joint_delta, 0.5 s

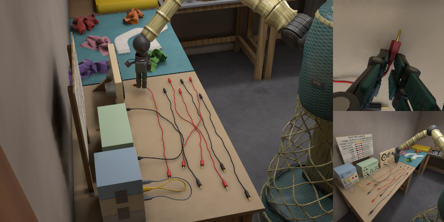R joints 152 59 -12 94 -61 -47 39, 610 -740 52, 5 -4 -100, -65 -76 0, 13. Torso joints 621. Base. Camera 1555 804 1193, -47 -66 -59, -80 60 -3

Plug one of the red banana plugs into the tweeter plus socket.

R464532557453482474336487 T501
